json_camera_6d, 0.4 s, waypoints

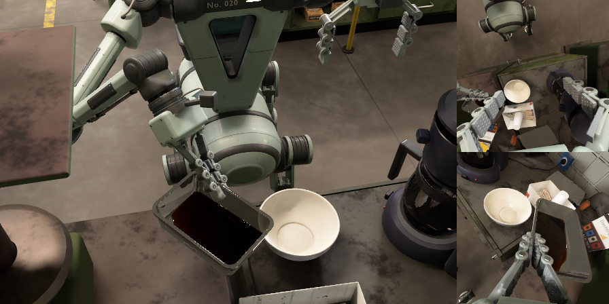R -18 65 824, 50 86 12, -62 44 -65, 2. L 220 -156 778, 0 68 73, 98 -14 13, 116. Camera 784, 0 -68 -73
{"right": {"position": [-0.018, 0.065, 0.824], "rotation": [0.612, -0.250, -0.750, -0.617, 0.443, -0.651], "gripper": 0.002}, "left": {"position": [0.220, -0.156, 0.778], "rotation": [-0.194, -0.719, 0.668, 0.981, -0.145, 0.130], "gripper": 0.116}}

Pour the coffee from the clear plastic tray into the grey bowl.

{"right": {"position": [-0.007, 0.059, 0.829], "rotation": [0.709, -0.302, -0.637, -0.479, 0.457, -0.749], "gripper": 0.000}, "left": {"position": [0.220, -0.156, 0.778], "rotation": [-0.194, -0.718, 0.668, 0.981, -0.145, 0.130], "gripper": 0.116}}
